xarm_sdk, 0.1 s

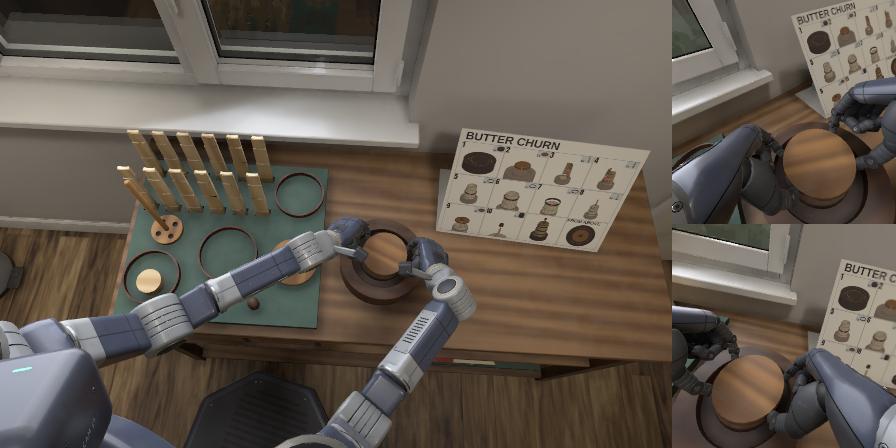R 561 -262 98, 0 42 -91, 100 0 0, 30, tips 15 16 124, 15 77 125, 6 44 74, -10 41 66, -22 39 60. L 560 -156 95, 0 -42 -91, -100 0 0, 30, tips 13 -16 124, 14 -79 125, 6 -44 71, -10 -40 63, -21 -39 57. Base. Camera 160 -213 1195, 37 12 -92, 31 -95 0
right.set_servo_cartesian([560.7, -262.2, 98.3, 179.8, -24.9, 90.1])
right.set_gripper_position(262)
right.move_thumb(15.2, 15.9, 124.2)
right.move_index(14.8, 77.5, 125.2)
right.move_middle(6.1, 43.5, 74.2)
right.move_ring(-9.6, 40.5, 66.4)
right.move_little(-21.6, 39.3, 59.8)
left.set_servo_cartesian([559.8, -156.4, 95.4, 179.7, -24.6, -89.8])
left.set_gripper_position(266)
left.move_thumb(13.4, -16.2, 124.0)
left.move_index(13.9, -79.0, 125.3)
left.move_middle(6.5, -43.5, 71.4)
left.move_ring(-9.8, -40.2, 63.1)
left.move_little(-21.1, -39.1, 57.0)
base.move(0.0, 0.0, 0.0)

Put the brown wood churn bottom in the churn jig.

right.set_servo_cartesian([560.3, -259.1, 97.6, 180.0, -25.2, 90.1])
right.set_gripper_position(133)
right.move_thumb(19.5, 21.7, 124.4)
right.move_index(15.8, 72.9, 124.6)
right.move_middle(6.3, 43.6, 74.3)
right.move_ring(-9.6, 40.1, 66.4)
right.move_little(-21.4, 38.9, 59.8)
left.set_servo_cartesian([559.3, -160.1, 96.3, 179.9, -24.8, -90.1])
left.set_gripper_position(130)
left.move_thumb(15.3, -21.8, 123.5)
left.move_index(15.9, -72.0, 124.8)
left.move_middle(6.5, -43.6, 71.2)
left.move_ring(-9.9, -41.0, 62.4)
left.move_little(-20.8, -39.3, 56.9)
base.move(0.1, 0.1, 0.0)
